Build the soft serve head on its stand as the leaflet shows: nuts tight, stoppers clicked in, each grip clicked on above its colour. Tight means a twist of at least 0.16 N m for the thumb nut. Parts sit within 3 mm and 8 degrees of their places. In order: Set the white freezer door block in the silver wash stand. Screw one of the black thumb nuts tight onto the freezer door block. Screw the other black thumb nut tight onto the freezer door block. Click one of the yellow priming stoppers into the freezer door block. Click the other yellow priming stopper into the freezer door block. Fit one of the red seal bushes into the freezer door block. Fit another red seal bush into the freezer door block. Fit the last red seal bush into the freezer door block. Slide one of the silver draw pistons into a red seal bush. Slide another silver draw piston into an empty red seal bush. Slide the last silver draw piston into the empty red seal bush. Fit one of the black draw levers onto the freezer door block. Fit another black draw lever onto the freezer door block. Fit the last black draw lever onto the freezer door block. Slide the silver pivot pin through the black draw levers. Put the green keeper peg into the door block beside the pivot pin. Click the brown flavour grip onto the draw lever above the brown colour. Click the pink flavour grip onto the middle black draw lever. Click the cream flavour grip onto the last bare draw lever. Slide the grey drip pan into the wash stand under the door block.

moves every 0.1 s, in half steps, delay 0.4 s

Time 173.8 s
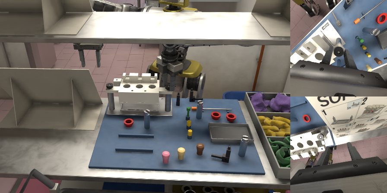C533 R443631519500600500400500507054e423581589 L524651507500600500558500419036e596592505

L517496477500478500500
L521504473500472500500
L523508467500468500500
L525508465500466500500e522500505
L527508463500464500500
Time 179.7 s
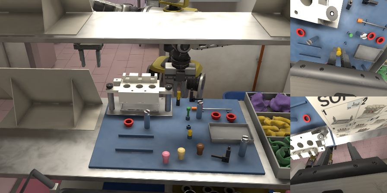C533 R443631519500600500400500507054e423581589 L528643486500600500600500493014e597589506

L411500541
L411500541
L415500539
L427500534
L443502526
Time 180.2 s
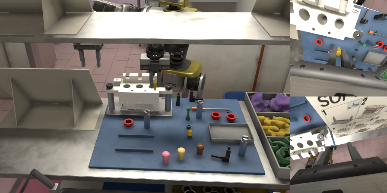C533 R443631519500600500400500507054e423581589 L505641496500600500600500493014e576586507

L461512517
L476520511
L490524504
L498520500
L500512500
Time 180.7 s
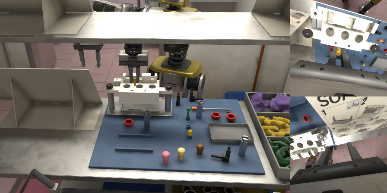C533 R443631519500600500400500507054e423581589 L488642504500600500600500493014e561587510

hold
hold
hold
L502504502
L502506502
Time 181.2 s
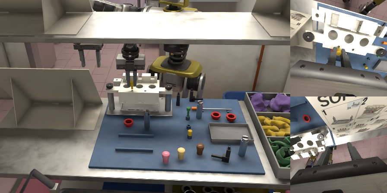C533 R443631519500600500400500507054e423581589 L486646505500600500600500493014e558589510

L502510500
L500510500
L500510500
L500510502
L502510500
L502508500
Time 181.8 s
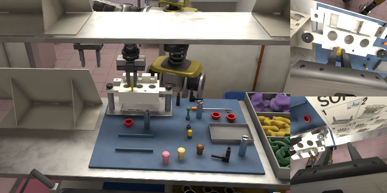C533 R443631519500600499400500507054e423581589 L486648505500600500600500493014e558590510

hold
L500502500
hold
hold
L500504500
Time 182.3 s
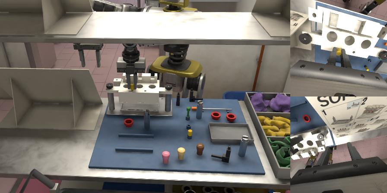C533 R443631519500600499400500507054e423581589 L486650506500600500600500493014e558591510

L500508500
L502508500
L502508500
L500508500
L500510500
L500512500
L502514502
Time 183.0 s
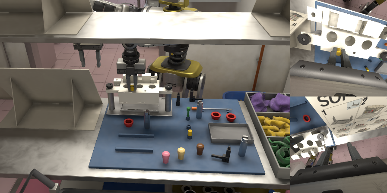C533 R443631519500600500400500507054e423581589 L486652506500600500600500493014e558592510

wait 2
L502510502e500496500
L502506502
L502502502
L502498502
hold
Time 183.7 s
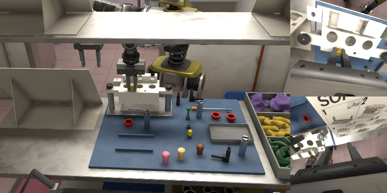C533 R443631519500600499400500507054e423580589 L486652505499600500600501493014e558592510

hold
L502496502
L502494500
hold
hold
L502494500500500500520
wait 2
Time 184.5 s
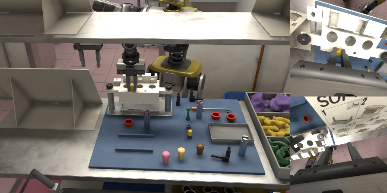C533 R443631519500600500400500507054e423580589 L486652505500600500600500493014e558591510

hold
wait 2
L500492502
L500482500
L502468498
L506460496
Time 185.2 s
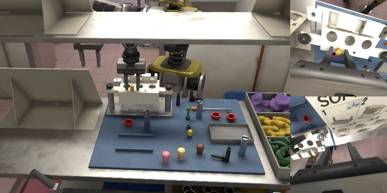C533 R443631519500600499400500507054e423580589 L486651505500600500600500493034e558591510

L518468487
L533484475
L547498463
L559504458
L572508450
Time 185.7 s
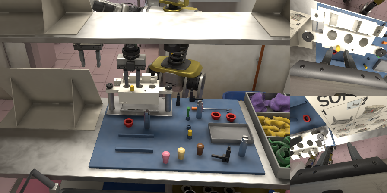C533 R443631519500600500400500507054e423580589 L487645505500600500600500493034e559588510

L578508442
L580508441
L580508443e564504496
L578510442e560504498
L576508442
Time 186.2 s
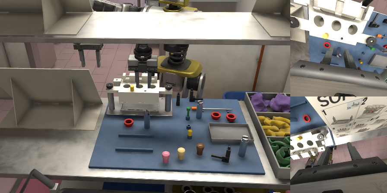C533 R443631519500600499400500507054e423580589 L502644494499600500600501493034e575589506

L576510442
L576512444
L570512450
L559514458
L549526466
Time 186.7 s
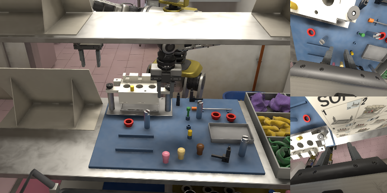C533 R443630519500600499400500507054e423580589 L521646480499600500600501493034e589590505

L539538471
L529546479
L519548485
L510546490
L506542496
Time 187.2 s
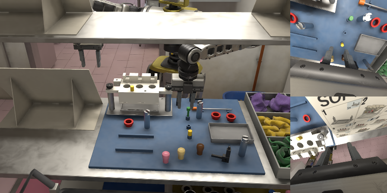C533 R443631519500600499400500507054e423580589 L539651466500600500600500493034e600596505

L504542498
L500542498e496510498
L500534498
L498522500
L498512500
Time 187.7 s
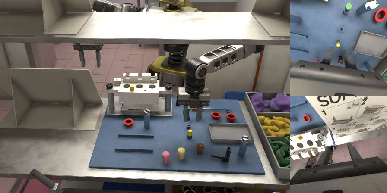C533 R443631519500600499400500507054e423580589 L543664464500600500600500493034e601601505

hold
hold
hold
L500506502
L498516502
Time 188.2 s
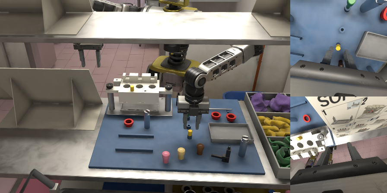C533 R443631519500600499400500507054e423580589 L543670463500600500600500493034e601603504

L500526500
L500530500
L500526500
L498520500
L498512500
hold
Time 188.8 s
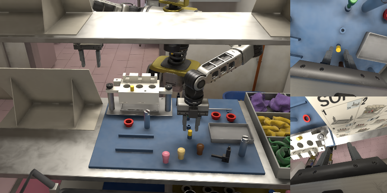C533 R443631519500600499400500507054e423580589 L543674463500600500600500493034e600605504

hold
hold
L500500500500500500466
hold
hold
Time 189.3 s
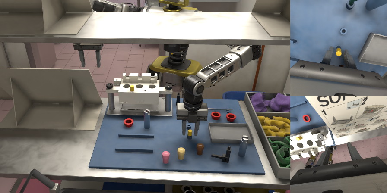C533 R443631519500600499400500507054e423580589 L542678463500600500600500493034e600606504

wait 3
L500492500
L500484500
L500476500
L500470502
L498466504
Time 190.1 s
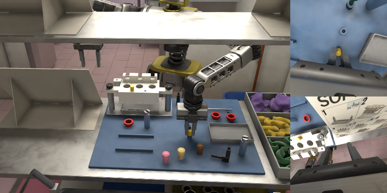C533 R443631519500600499400500507054e423580589 L542678463500600500600500493014e600606504

L496462506
L494456512
L489450518
L485436524
L481424527
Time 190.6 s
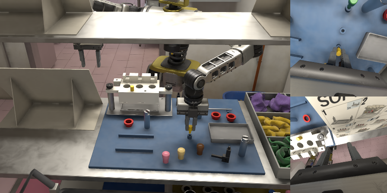C533 R443631519500600500400500507054e423580589 L542671464500600500600500493014e601603504

L473420535
L463426543e484458505
L450442550
L442458556
L434476560
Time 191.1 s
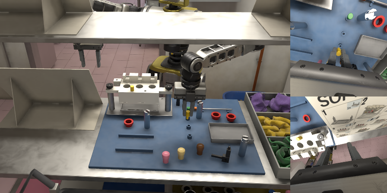C533 R443631519500600500400500507054e423580589 L538654470500600500600500493014e601595506

L430488560
L428496560
L428500562e444488502
L432504560e444488504
L438502556
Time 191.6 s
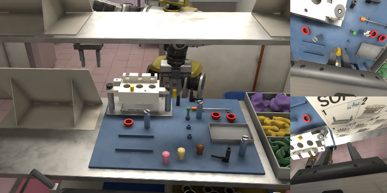C533 R443631519500600500400500507054e423580589 L524642484500600500600500493014e591588506

L448500548
L459504537
L471512523
L482522513
L490524506
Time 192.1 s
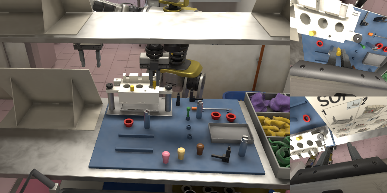C533 R443631519500600500400500507054e423580589 L506642500500600500600500493014e577586507

L496520502
L500510502
hold
hold
L500500498
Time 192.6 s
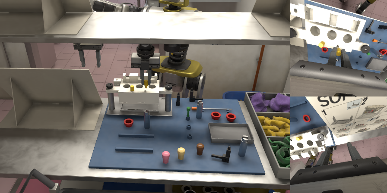C533 R443631519500600500400500507054e423580589 L500646505500600500600500493014e572588507

hold
L498504500
L496506500
L496506500
L496504498
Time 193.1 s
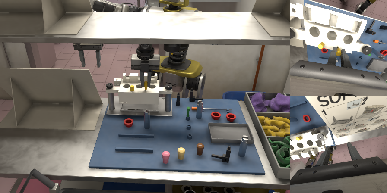C533 R443631519500600499400500507054e423580589 L500647505500600500600500493014e572588507

hold
L498500500
hold
hold
L502500502
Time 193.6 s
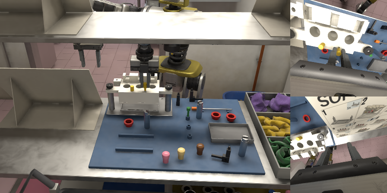C533 R443631519500600499400500507054e423580589 L499648504500600500600500493014e571588507

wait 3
L500502500
L500506500
L500508500
L500508500
L502508502
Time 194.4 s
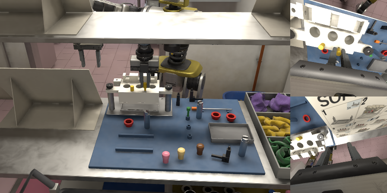C533 R443631519500600499400500507054e423580589 L499648505500600500600500493014e571588507

L502506502
hold
hold
hold
L500504500
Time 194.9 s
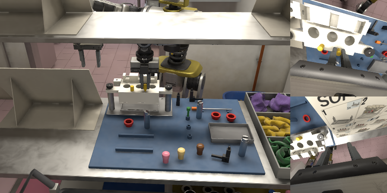C533 R443631519500600499400500507054e423580589 L500650505500600500600500493014e572589506

L500508500
L500508502
L500508502
L500510500
L500510500
L500512500
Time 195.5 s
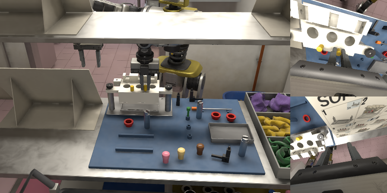C533 R443631519500600500400500507054e423580589 L500651505500600500600500493014e572590506

L500514502
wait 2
L500510502
L500508502
L500504502
L500500502
L500498502
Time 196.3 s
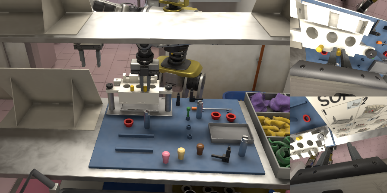C533 R443631519500600500400500507054e423580589 L499652505500600500600500493014e571590506

L500496502
L500494502
hold
hold
L500494502500500500536
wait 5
